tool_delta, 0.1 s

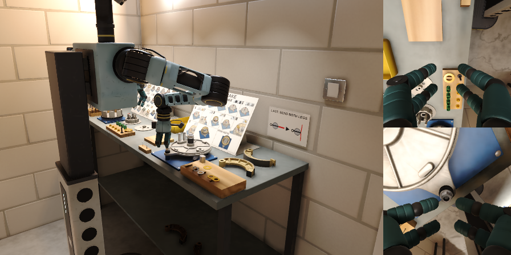R -127 462 1211, -4 100 -1, -4 -1 -100, 20, tips 19 -18 109, 19 18 109, -19 18 109, -19 -18 109. L -300 327 1526, -1 100 0, -81 0 -59, 32, tips 19 24 131, 19 -24 131, -19 -24 131, -19 23 131. Base. Camera 527, 0 29 96, 100 0 0

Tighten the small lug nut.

R499501484500493493499t500500500i500500500m500500500r500500500 L500500500500500500500t500501500i500500500m500499500r500501500 B500500500
